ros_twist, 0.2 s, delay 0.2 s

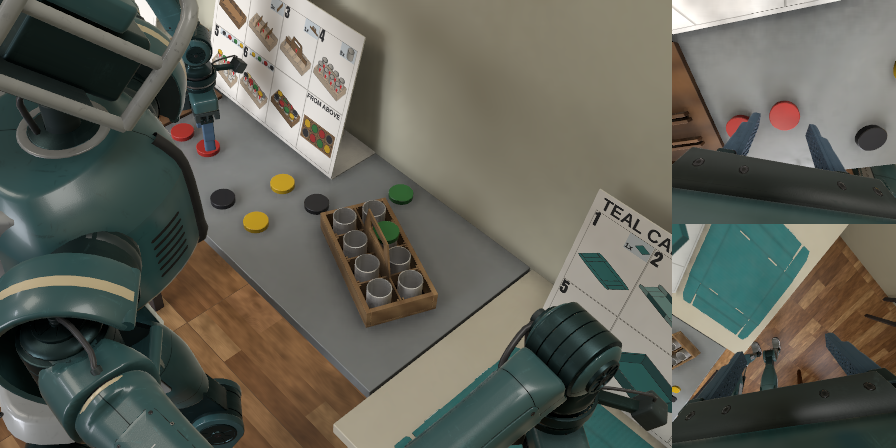R 500 -344 343, 0 0 -100, 0 -100 0, 110. L 116 556 43, -1 0 -100, 25 -97 0, 64. Base. Camera 269 -727 1124, 6 68 -73, 100 -8 1

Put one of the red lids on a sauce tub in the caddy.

right_twist: {linear: {x: 0.000, y: 0.000, z: 0.000}, angular: {x: 0.00, y: 0.00, z: 0.00}}
right_gripper: {position: 0.110}
left_twist: {linear: {x: 0.001, y: 0.001, z: -0.047}, angular: {x: 0.00, y: 0.00, z: 0.00}}
left_gripper: {position: 0.064}
cmd_vel: {linear: {x: 0.000, y: 0.000}, angular: {z: 0.00}}
